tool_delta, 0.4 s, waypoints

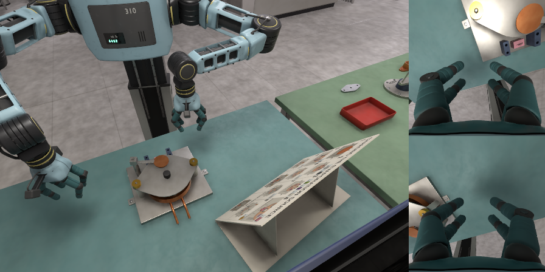R -392 546 329, 0 100 0, -100 0 -6, 44, tips 18 -30 131, 19 30 131, -19 30 131, -19 -30 131. L -67 543 578, 2 100 -1, -100 2 -6, 43, tips 18 30 130, 19 -30 131, -19 -29 131, -19 30 131. Base. Camera 1555, -2 72 69, 100 3 0

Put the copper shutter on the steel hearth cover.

R500500500500500500499t500500500i500500500m500499500r500500499 L504387519498499500501t500500500i500500500m500500500r500500500 B500499500
